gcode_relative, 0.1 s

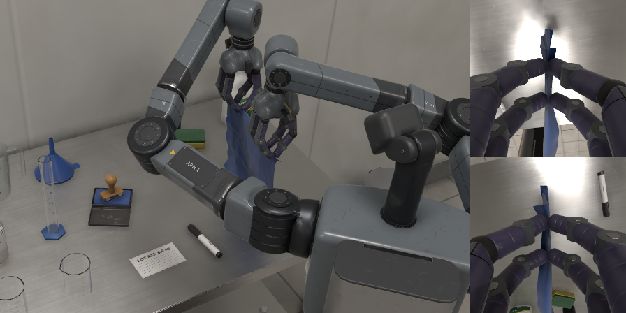R 425 305 281, 0 0 -100, -59 81 0, 0, tips 22 -9 177, 22 9 177, -22 7 177, -22 -10 177. L 602 431 280, 0 0 -100, 58 -81 0, 0, tips 22 8 177, 22 -10 177, -22 -7 177, -22 11 177. Camera -986 135 1332, 78 14 -61, 23 -97 7

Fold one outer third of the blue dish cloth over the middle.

T1 G91 G1 X-4.7 Y5.3 Z6.3 A0.2 B-0.1 C-0.7 S0.0
T2 G91 G1 X-3.5 Y3.8 Z6.6 A0.1 B0.2 C-0.4 S0.0
